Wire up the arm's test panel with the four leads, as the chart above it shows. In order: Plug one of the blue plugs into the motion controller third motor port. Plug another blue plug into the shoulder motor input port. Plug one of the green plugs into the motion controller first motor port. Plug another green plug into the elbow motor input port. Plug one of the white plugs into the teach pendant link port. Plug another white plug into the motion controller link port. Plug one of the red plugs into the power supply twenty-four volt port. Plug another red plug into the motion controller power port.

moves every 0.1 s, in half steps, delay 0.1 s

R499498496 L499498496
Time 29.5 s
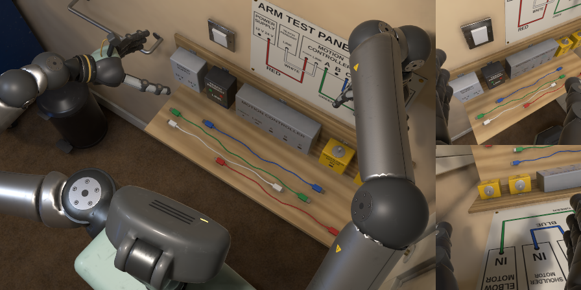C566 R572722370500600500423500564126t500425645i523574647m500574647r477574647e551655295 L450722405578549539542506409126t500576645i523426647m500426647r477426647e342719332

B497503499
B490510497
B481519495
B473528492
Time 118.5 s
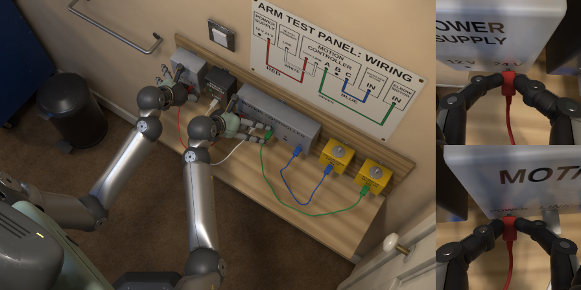C566 R501813417542573554582495443009t500487643i523604628m500514646r477604628e479779297 L461814444534573559583506444009t500514643i523396628m500488645r477396628e398801338

R500498498t500492502i500499501m500504500r500499501 L502498500
Rt500489502m500508500
Rt500488502m500508500
R499498496m500507501
R497498492t500498501m500502501r500499501
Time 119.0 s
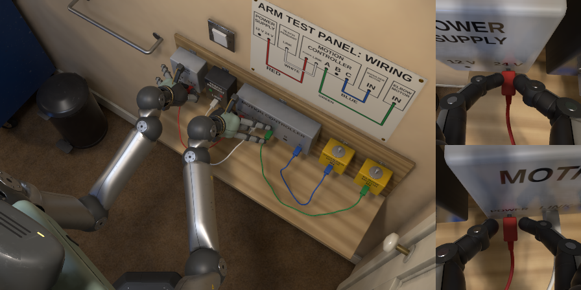C566 R501813417542573554582495442024t500478645i523603629m500520646r477603628e479779297 L461814444534573559583506444009t500514643i523396628m500488645r477396628e398801338

R494500487t500501500m500499500
Rt500503500
Rm500498500
R500498498
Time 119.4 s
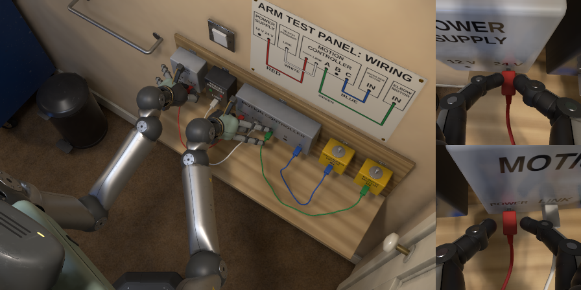C566 R500813416542573554582495443024t500478645i523603629m500520646r477603629e480780295 L461814444534573559583506444009t500514643i523396628m500488645r477396628e398801338

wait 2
Rt500503500m500497500
Rt500506500m500495500
Rm500495500
Rt500506500m500494500
Rt500506500m500499500
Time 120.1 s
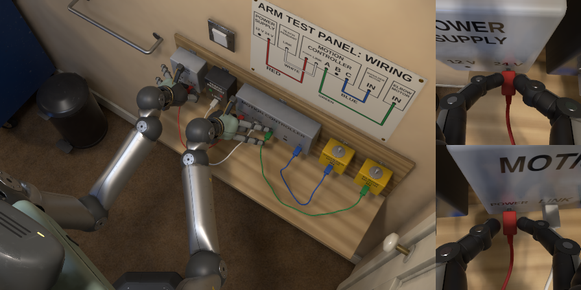C566 R500813416542573554582495443016t500483645i523603629m500517647r477603629e480780295 L461814444534573559583506444009t500514643i523396628m500488645r477396628e398801338

Rt500503500
Rt500509496i500499501m500485494r500499501
Rt500519490i500496503m500469484r500496503
Rt500528484i500493506m500457473r500493506
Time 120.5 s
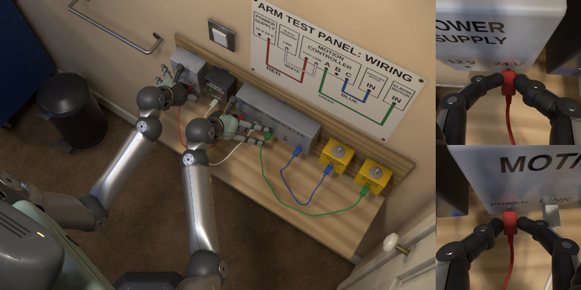C566 R500813416542573554582495443012t500486645i523603629m500516647r477603629e480780295 L461814444534573559583506444009t500514643i523396628m500488645r477396628e398801338

Rt500528484m500458472r500493506
Rt500527484i500494505r500494505
Ri500494505r500494505
Ri500493505r500492506
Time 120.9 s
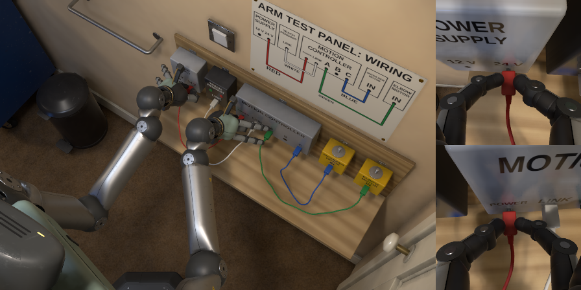C566 R500813416543573554581495442009t500488644i523596635m500514647r477599633e480780295 L461814444534573559583506444009t500514643i523396628m500488645r477396628e398801338

Rm500458473
Rr500492506
hold
hold
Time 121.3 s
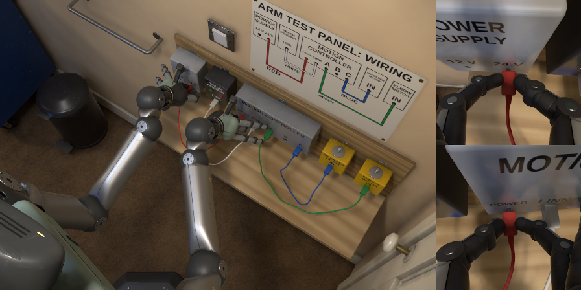C566 R500813416543573553581495442009t500488644i523587641m500515647r477595636e480780296 L461814444534573559583506444009t500514643i523396628m500488645r477396628e398801338

hold
Rt500526485i500506496r500506495
Rr500506495
Ri500506496
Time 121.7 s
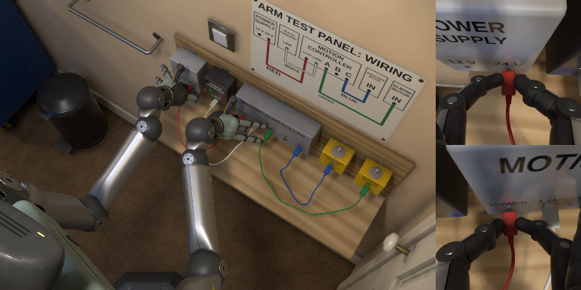C566 R500813416543573553581494442009t500488644i523586642m500515647r477592638e480780296 L461814444534573559583506444009t500514643i523396628m500488645r477396628e398801338

Ri500506496r500506495
Ri500506495
Ri500506495
Ri500506495r500506495
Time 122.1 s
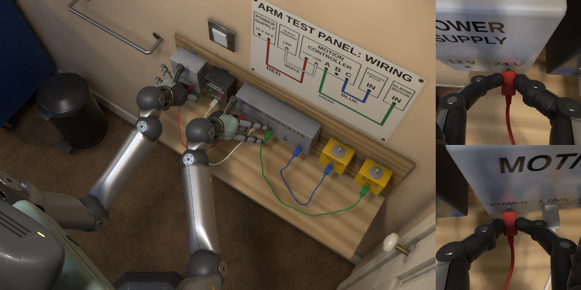C566 R500813416542573554582495442009t500488644i523593638m500515647r477595636e480780295 L461814444534573559583506444009t500514643i523396628m500488645r477396628e398801338

hold
hold
hold
hold
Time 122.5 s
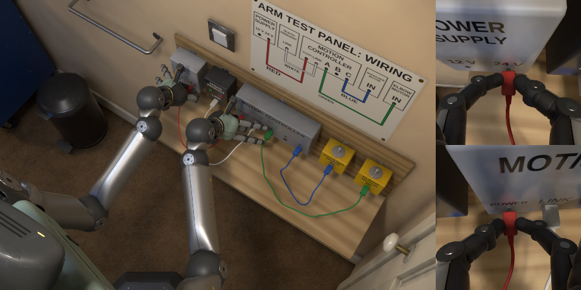C566 R500813416542573554582495442009t500488644i523595636m500515647r477599632e480780295 L461814444534573559583506444009t500514643i523396628m500488645r477396628e398801338

L500498498t500478489m500534480
L499496496t500490496m500517493
Lt500501500m500501500
Lm500500499
L497498492t500501500m500500499
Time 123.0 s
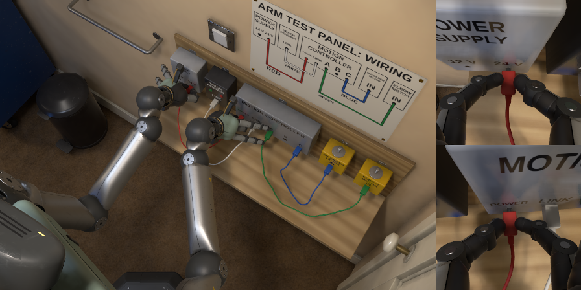C566 R500813416542573554582495442009t500488644i523595636m500515647r477600632e480780295 L461814444534573559583506444011t500515643i523396628m500487646r477396628e398801338

L496498488m500500499
L497498490t500501500
hold
hold
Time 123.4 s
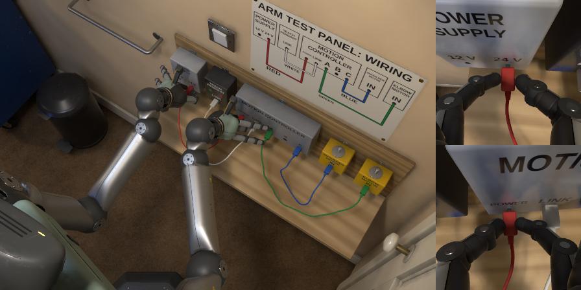C566 R500813416543573554582495442009t500488644i523595636m500515647r477600632e480780295 L460814443535573559583506444014t500517643i523396628m500485646r477396628e397801337

hold
Lt500502501i500501501m500497501r500501501
Lt500500502
Lt500499502
Lt500497501
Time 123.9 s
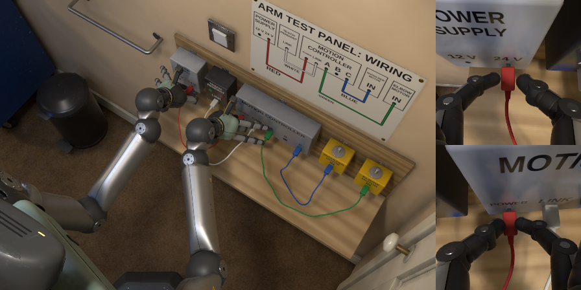C566 R500813416542573554582495442009t500488644i523595636m500515647r477600632e480780295 L460814443535573559583506444018t500518644i523397629m500483646r477397629e397801337

Lt500496500
Lt500495500
Lt500495500
Lt500499500m500501500
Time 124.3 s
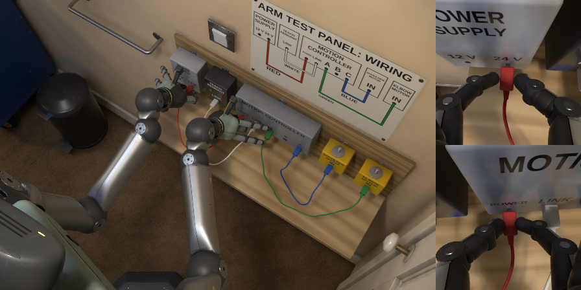C566 R500813416542573554582495442009t500488644i523595636m500515647r477600632e480780295 L460814443535573559583506444015t500515645i523397629m500482646r477397629e397801337

Lt500490495i500503502m500518493r500502502
Lt500480489i500505505m500532483r500505504
Lt500474484i500506505m500540475r500508507
Li500506505m500537477
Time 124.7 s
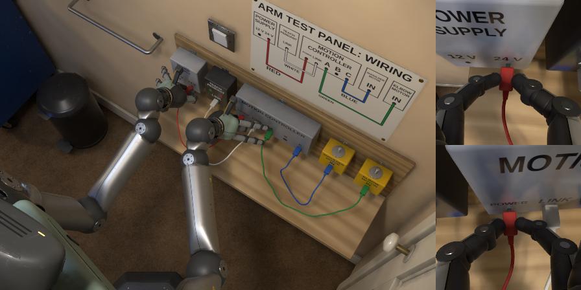C566 R500813416542573554582495442009t500488644i523595636m500515647r477600632e480780295 L460814443535573559583506444007t500511644i523400631m500487645r477400632e397801337

Lt500477487i500506505m500536478r500506505
Lt500480489i500506505m500537476r500507505
Lt500482490i500507505m500538474r500506504
Lt500482490m500538475
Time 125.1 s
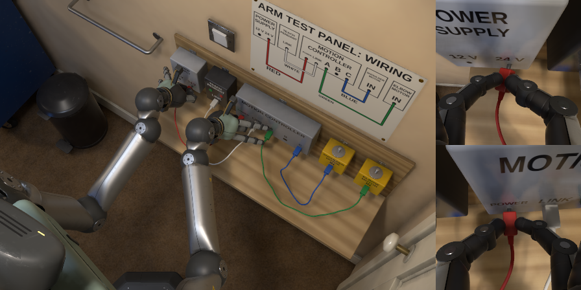C566 R500813416543573554582495442009t500488644i523595635m500515647r477600632e480780295 L460814443534573559583506444001t500505641i523406637m500486646r477408638e397801337

Lr500504503
Li500503502r500505503
Li500504502
Lr500501500
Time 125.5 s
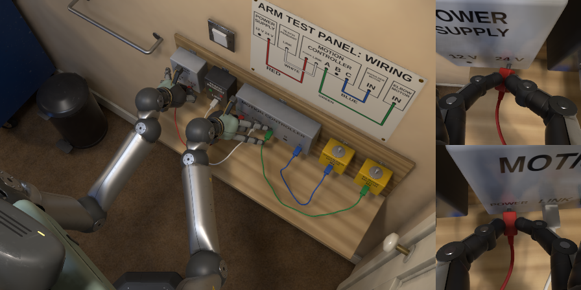C566 R500813416543573554582495442009t500488644i523595635m500515647r477600632e480780295 L460814443534573559583506444001t500505641i523412640m500486646r477413641e397801337

Lr500501500
Lt500482489r500499499
Li500487491r500488491
Li500485489r500485489
Li500485489r500485489
